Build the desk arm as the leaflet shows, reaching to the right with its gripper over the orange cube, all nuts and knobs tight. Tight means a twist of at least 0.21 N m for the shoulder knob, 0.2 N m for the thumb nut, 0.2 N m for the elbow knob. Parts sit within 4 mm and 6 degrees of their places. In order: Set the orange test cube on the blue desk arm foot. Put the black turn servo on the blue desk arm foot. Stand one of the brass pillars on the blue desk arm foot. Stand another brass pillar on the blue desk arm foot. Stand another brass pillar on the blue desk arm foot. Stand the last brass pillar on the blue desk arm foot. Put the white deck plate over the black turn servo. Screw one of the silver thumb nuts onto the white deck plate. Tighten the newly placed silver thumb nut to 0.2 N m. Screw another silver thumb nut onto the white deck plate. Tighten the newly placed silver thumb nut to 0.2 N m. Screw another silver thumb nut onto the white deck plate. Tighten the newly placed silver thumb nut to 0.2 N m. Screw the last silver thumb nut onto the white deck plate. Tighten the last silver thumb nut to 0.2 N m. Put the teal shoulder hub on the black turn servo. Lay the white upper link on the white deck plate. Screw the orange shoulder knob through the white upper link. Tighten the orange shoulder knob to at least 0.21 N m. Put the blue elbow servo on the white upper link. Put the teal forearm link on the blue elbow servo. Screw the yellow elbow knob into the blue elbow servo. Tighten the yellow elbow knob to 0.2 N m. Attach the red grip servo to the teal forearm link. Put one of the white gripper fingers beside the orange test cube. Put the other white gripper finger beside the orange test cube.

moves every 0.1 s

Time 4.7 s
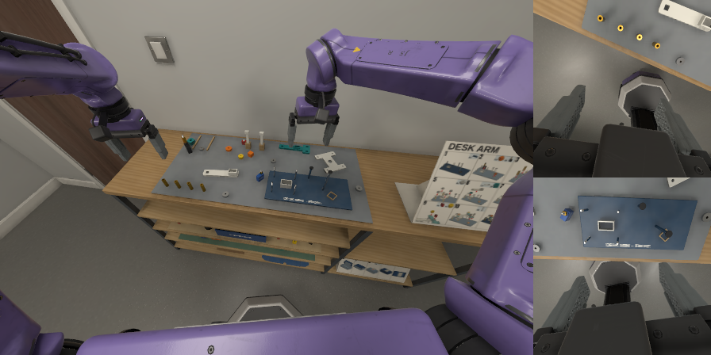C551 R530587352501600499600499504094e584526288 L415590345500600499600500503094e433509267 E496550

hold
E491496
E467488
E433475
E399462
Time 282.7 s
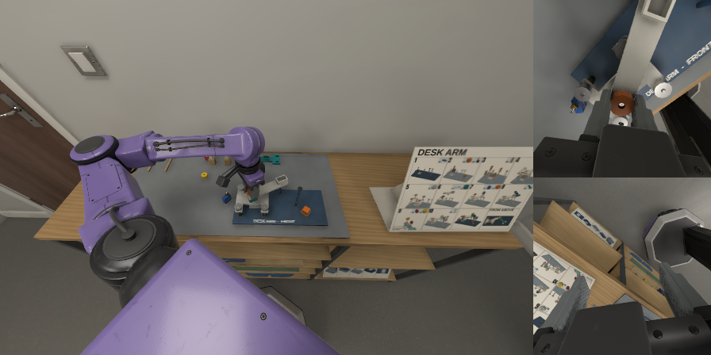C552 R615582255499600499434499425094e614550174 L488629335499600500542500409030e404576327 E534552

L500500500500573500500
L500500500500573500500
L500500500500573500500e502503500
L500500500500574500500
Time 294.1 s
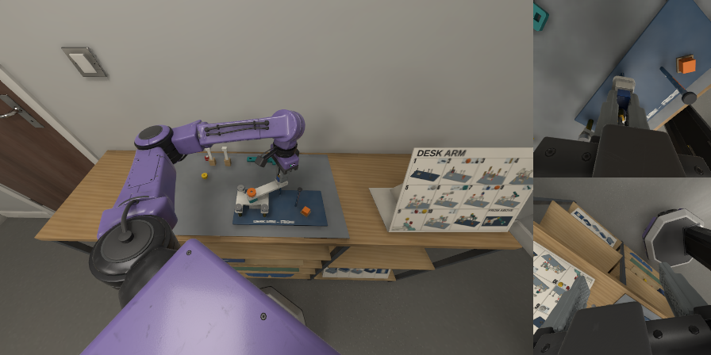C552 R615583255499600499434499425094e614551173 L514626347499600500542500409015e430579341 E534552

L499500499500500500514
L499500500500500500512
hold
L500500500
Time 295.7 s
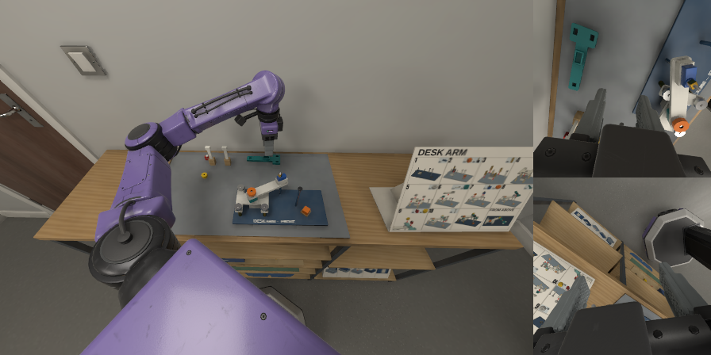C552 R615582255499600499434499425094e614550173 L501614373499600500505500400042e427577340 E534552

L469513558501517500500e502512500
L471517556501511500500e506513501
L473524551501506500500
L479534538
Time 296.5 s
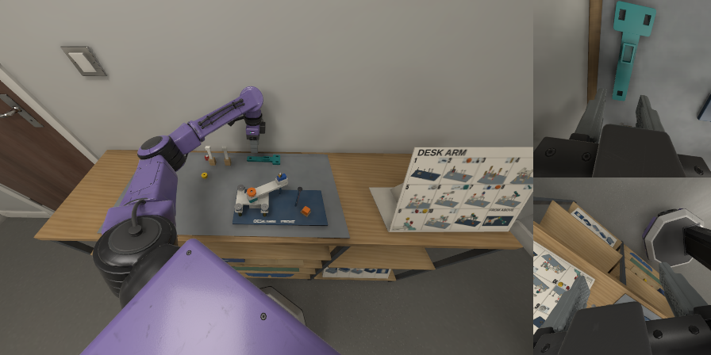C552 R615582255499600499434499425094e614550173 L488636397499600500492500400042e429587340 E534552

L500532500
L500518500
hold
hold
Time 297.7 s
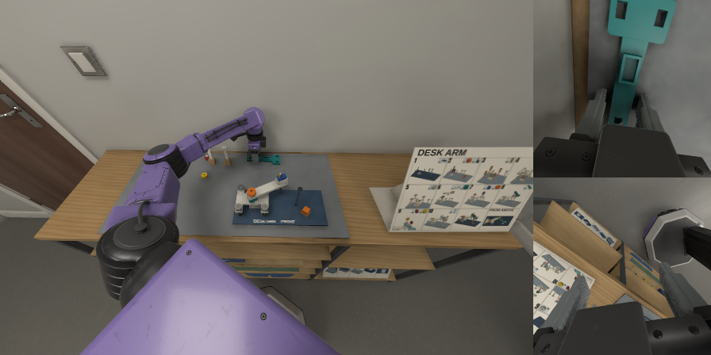C552 R615582255499600499434499425094e614550173 L489652397499600500492500400042e429592339 E534552

hold
L500500500500500500460
L500500500500500500460e500503499
L500500500500500500473e500503499
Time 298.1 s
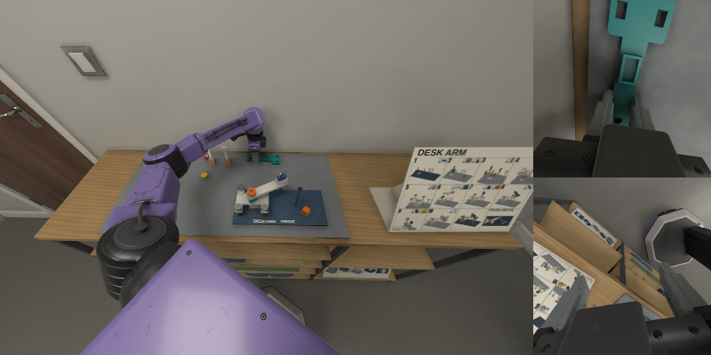C552 R615582255499600499434499425094e614550173 L489652397499600500492500400025e429593338 E534552

Le500503499
L500498500
L500487500
L499476500
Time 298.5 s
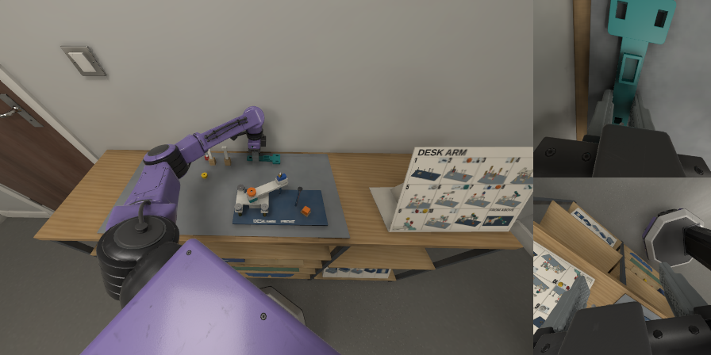C552 R615582255499600499434499425094e614550173 L489650397499600500492500400025e429593338 E534552

L499470500
L500473500
L501483500
L501492500
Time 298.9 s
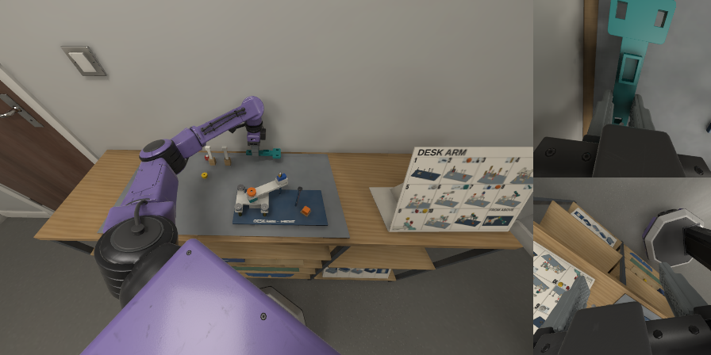C552 R615582255499600499434499425094e614550174 L489642397499600501492500400025e429589339 E534552

hold
hold
hold
L500486500e501498501
L501471500e501492502
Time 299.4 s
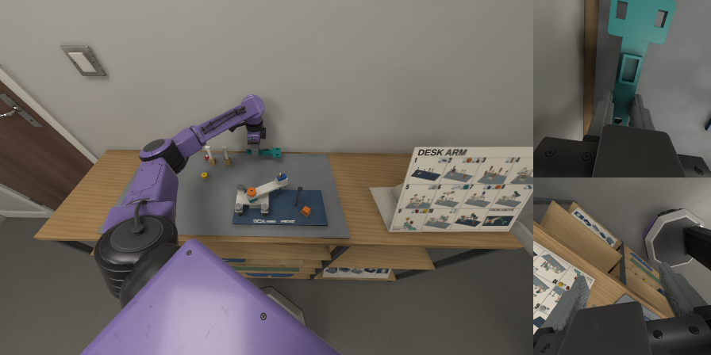C552 R615582255499600499434499425094e614550173 L489641397499600500492500400025e429589339 E534552

L501454500e501485503
L500446499e502481504
L501442496e503480504
L504445489
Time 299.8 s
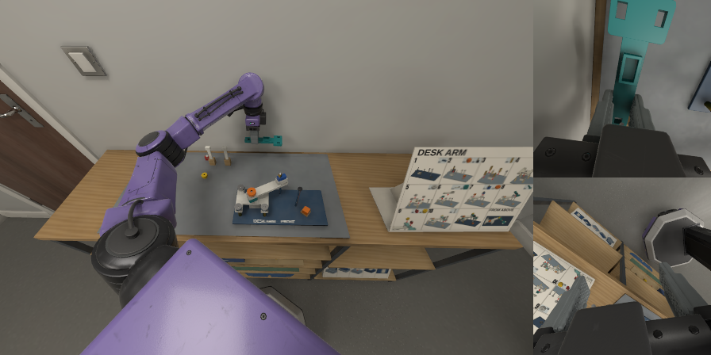C552 R615582255499600499434499425094e614550173 L489621396499600501492501400025e429583340 E534552

L513456475
L521469460
L528482448499504500500
L531491443499510500500e497498499
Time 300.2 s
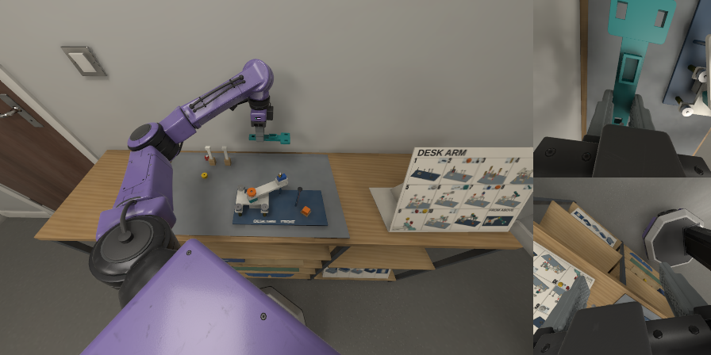C552 R615583255499600499434499425094e614550173 L496610382499600501489501401025e428577340 E534552

L533496441499517500500
L533497440499522500500
L533497440499526500500
L533497439499529500500e516500505
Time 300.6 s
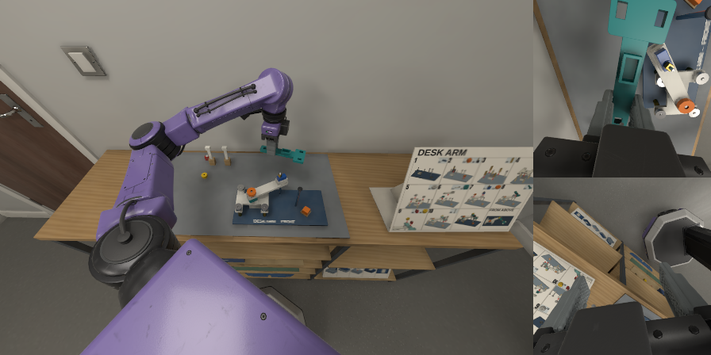C552 R615582255499600499434499425094e614550173 L507609362499600501464501407025e429577341 E534552

L532497442499529500500e518503505
L529499447499528500500e520505505
L522504460499521500500
L514511472499515500500
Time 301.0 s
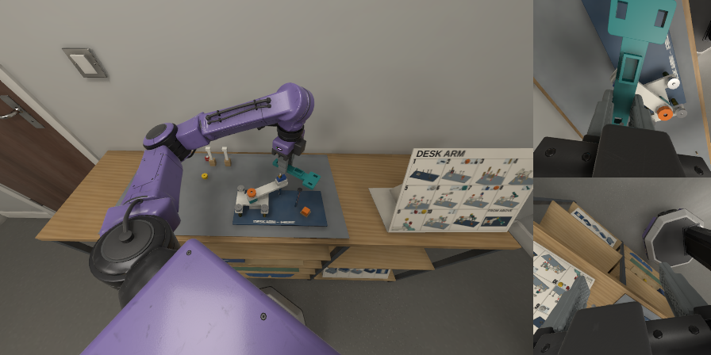C552 R615584255499600499434499425094e614551173 L515610346499600501439501421025e435579343 E534552

L507513486
L503513494
hold
L500504500
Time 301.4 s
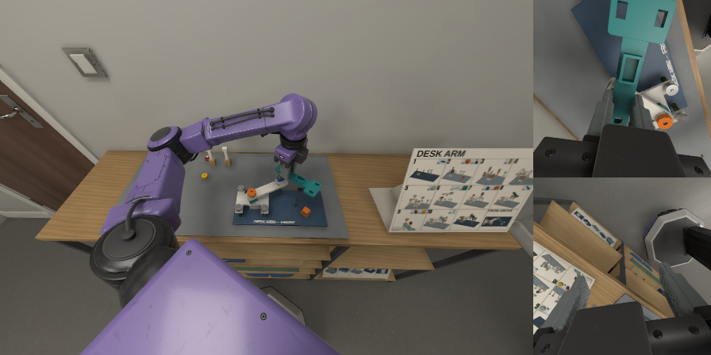C552 R615583255499600499434499425094e614551173 L517614343499600501434500425025e437581342 E534552

hold
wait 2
L499502499
L499504498
L500507498
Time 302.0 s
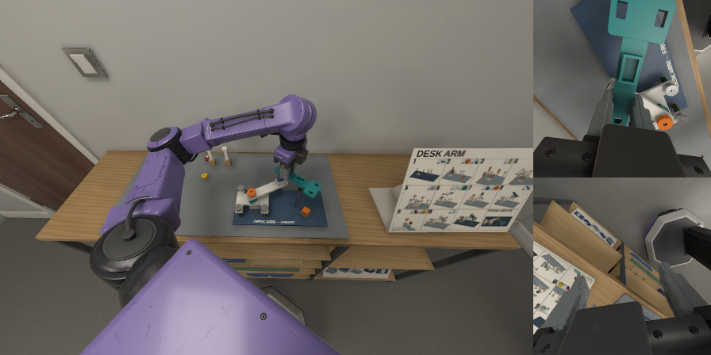C552 R615583255499600499434499425094e614551173 L516615342500600501434500425025e436582342 E534552

L500508499
L500508500
L500507500
hold
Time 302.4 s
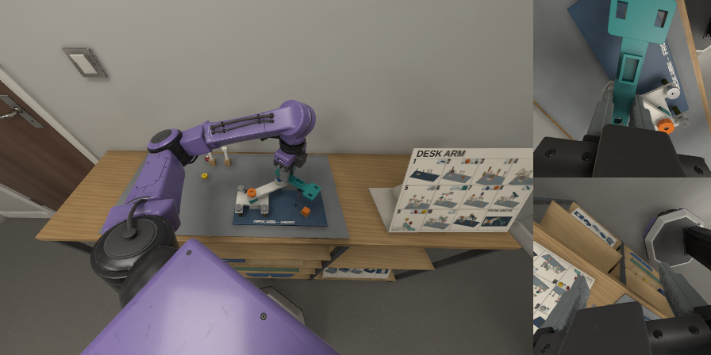C552 R615583255499600499434499425094e614551173 L516617342499600501434500425025e436583342 E534552

L500502500
hold
hold
L499501500
L499503500
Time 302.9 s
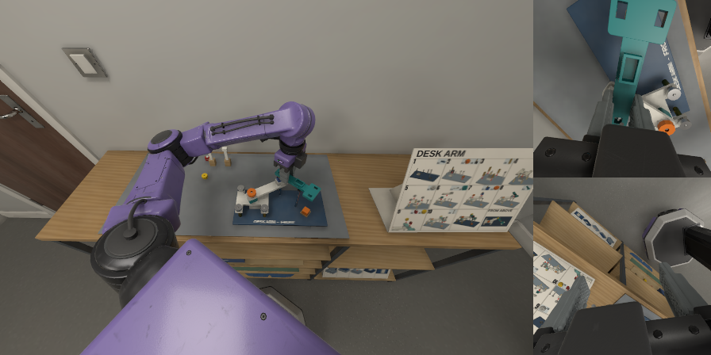C552 R615583255499600499434499425094e614551173 L516619342500600501434500425025e436584342 E534552

L499506499
L500507499
L500506500
L500503500
